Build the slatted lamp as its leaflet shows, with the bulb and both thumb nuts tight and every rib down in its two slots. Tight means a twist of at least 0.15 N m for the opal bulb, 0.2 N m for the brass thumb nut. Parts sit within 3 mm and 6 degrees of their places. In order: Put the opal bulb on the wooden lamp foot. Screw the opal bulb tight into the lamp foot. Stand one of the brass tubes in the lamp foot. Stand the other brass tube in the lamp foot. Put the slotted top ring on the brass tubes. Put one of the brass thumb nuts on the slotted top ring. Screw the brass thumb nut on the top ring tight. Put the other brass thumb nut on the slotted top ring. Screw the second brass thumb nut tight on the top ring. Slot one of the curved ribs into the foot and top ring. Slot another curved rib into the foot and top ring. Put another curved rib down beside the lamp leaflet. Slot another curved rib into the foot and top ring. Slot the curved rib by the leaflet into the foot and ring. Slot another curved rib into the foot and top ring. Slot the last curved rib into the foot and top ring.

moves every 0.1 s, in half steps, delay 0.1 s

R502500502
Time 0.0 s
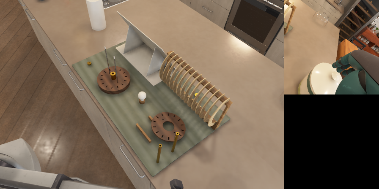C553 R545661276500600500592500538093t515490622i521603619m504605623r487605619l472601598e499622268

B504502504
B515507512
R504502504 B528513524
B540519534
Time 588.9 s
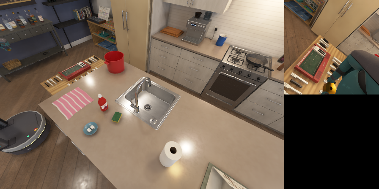C550 R170660526500600500563500577003t515530623i516563622m507533574r492530567l483531559e139625490

B503465504
B503461505
B504457506
B504454506
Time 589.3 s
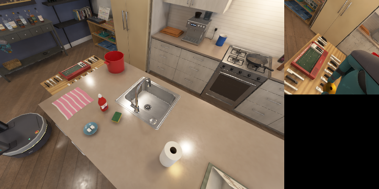C550 R179660516500600500562500578003t515530623i516563622m507533574r492530567l483531559e150625480

B505450507
B505448507
B505443508
B505441508
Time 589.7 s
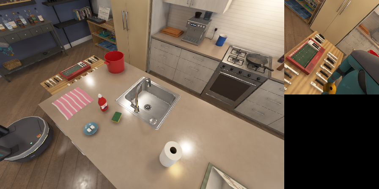C550 R193660503500600500561500580003t515530623i516563622m507533574r492530567l483531559e164625466

B505439508
B506437508
B506434509
B506432509
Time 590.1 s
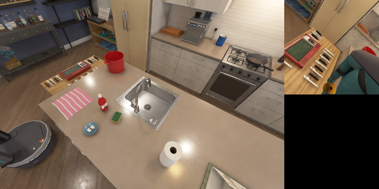C550 R210660487500600500559500581003t515530623i516563622m507533574r492530567l483531559e181625449

B507428509
Rt500510497 B507428509
B507425510
B507426510
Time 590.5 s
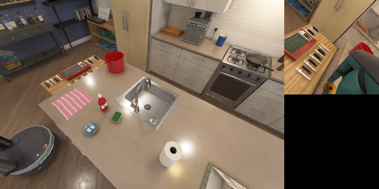C550 R229660469500600500556500583003t515530623i516563622m507533574r492530567l483531559e202625431

B507423510
B507422510
B507421511
B508423511
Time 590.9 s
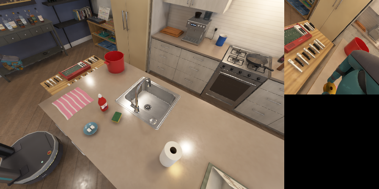C550 R251660450500600500554500584003t514530623i516563622m507533574r492530567l483531559e224625411

B508422510
B507422510
B507422510
B507422510
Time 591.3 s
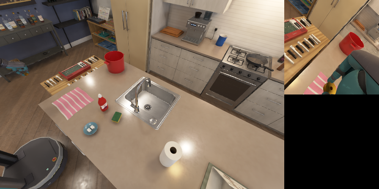C550 R273660432500600500551500586003t514530623i516563622m507533574r492530567l483531559e248625393

B507422510
B507423511
B507425510
B507425510
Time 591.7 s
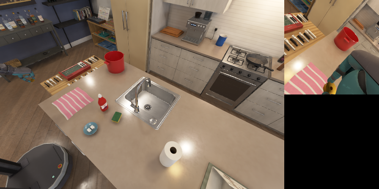C550 R295660415500600500549500587003t514530623i516563622m507533574r492530567l483531559e271625375

B507427510
B507430509
B506432509
B506434509
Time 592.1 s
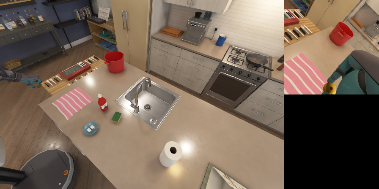C550 R316660400500600500546500589003t514530623i516563622m507533574r492530567l483531559e293625359

B506436508
B506438508
B505442508
B505444508
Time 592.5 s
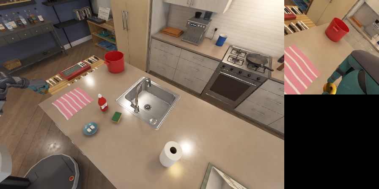C550 R335660388500600500544500590003t514530623i516563622m507533574r492530567l483531559e313625346

B504448507
Rt502510497 B504451506
B504454506
B504458506
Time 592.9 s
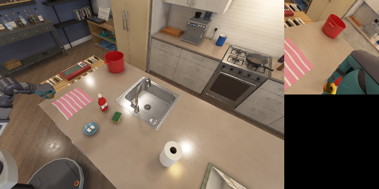C550 R350660377500600500543500591003t515530623i516563622m507533574r492530567l483531559e329625336

B504462505
B503465504
B503469504
B502473504
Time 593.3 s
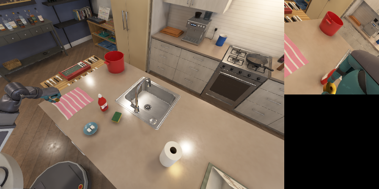C550 R362660370500600500541500591003t515530623i516563622m507533574r492530567l483531559e341625329

B502478503
B502481502
B501485502
B501489502
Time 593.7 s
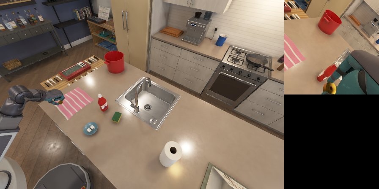C550 R368660367500600500541500591003t515530623i516563622m507533574r492530567l483531559e347625325

B501494501
hold
B499497500
B499494500
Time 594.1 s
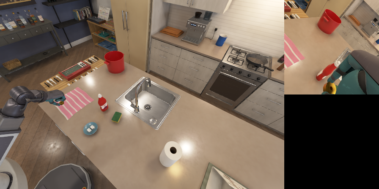C550 R368660367500600500540500591003t515530623i516563622m507533574r492530567l483531559e349625324

B499490501
B499486501
B499482501
B499479502
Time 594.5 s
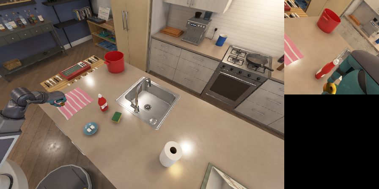C550 R373660362500600500540500592003t515530623i516563622m507533574r492530567l483531559e353625320

B498475502
B497471502
B497467503
B498464503
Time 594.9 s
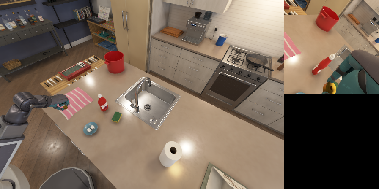C550 R382660354500600500539500592003t515530623i516563622m507533574r492530567l483531559e361625313

B498460503
B497457504
B496453504
B496451504
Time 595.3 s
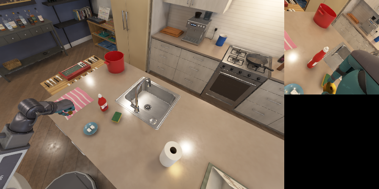C550 R395660344500600500538500592003t515530623i516563622m507533574r492530567l483531559e374625302

B496447504
B496445505
B496442505
B496439505
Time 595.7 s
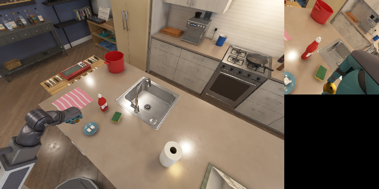C550 R409660332500600500537500593003t515530623i516563622m507533574r492530567l483531559e391625289

B496436505
B495435506
B495433506
B495431506
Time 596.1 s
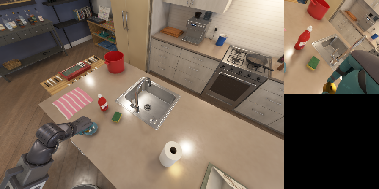C550 R429660316500600500536500593003t515530623i516563622m507533574r492530567l483531559e411625273

B495430505
B495427506
B495427506
B495426506
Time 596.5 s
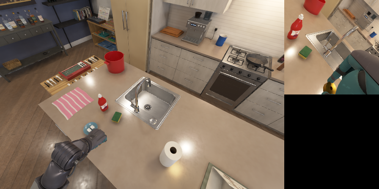C550 R454660297500600500534500594003t515530623i516563622m507533574r492530567l483531559e434625255

B495424506
B495424506
B495423507
B495425507
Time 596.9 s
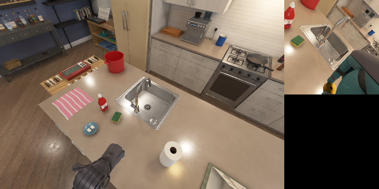C550 R475660281500600500533500595003t515530623i516563622m507533574r492530567l483531559e458625238

B494424506
B494424506
B495424506
B495424506
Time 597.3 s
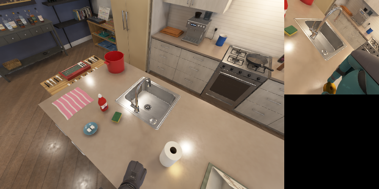C550 R498660264500600500531500595003t515530623i516563622m507533574r492530567l483531559e482625220

B495425506
B495428506
B495428506
B495429506
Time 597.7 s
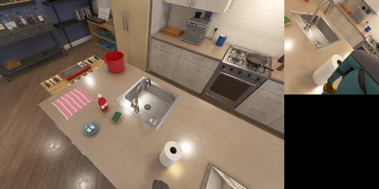C550 R521660248500600500529500596003t515530623i516563622m507533574r492530567l483531559e507625204

B495431506
B495433506
B495434506
B496437505
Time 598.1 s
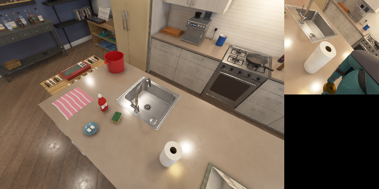C550 R543660234500600500527500596003t515530623i516563622m507533574r492530567l483531559e529625189

B496439505
B496443505
B496445505
B496447504
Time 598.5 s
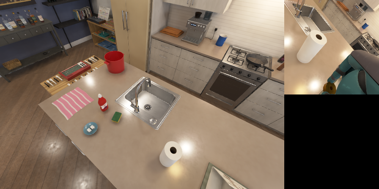C550 R562660222500600500526500597003t515530623i516563622m507533574r492530567l483531559e549625177

B496451504
B497454504
B497456504
B497459503
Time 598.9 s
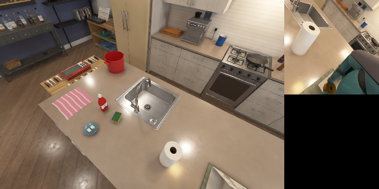C550 R577660212500600500525500597003t515530623i516563622m507533574r492530567l483531559e565625167

B497464503
B498467503
B498471502
B498474502
